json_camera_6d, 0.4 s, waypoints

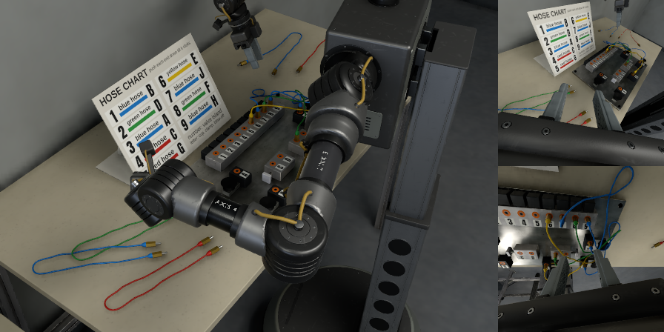R 24 -316 1861, 37 76 53, 27 -64 72, 40. L -176 19 1329, 1 -21 98, 100 2 0, 40. Base. Camera 1232, 1 -74 -67
{"right": {"position": [0.024, -0.316, 1.861], "rotation": [-0.889, 0.126, 0.440, 0.266, -0.639, 0.722], "gripper": 0.040}, "left": {"position": [-0.176, 0.019, 1.329], "rotation": [0.021, -0.978, -0.209, 1.000, 0.022, -0.003], "gripper": 0.040}, "base": [0.000, 0.000, 0.000]}

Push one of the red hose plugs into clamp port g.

{"right": {"position": [0.067, -0.360, 1.944], "rotation": [-0.996, 0.076, -0.036, -0.078, -0.661, 0.746], "gripper": 0.040}, "left": {"position": [-0.175, 0.017, 1.329], "rotation": [0.022, -0.978, -0.207, 1.000, 0.023, -0.002], "gripper": 0.040}, "base": [0.000, 0.000, -0.001]}
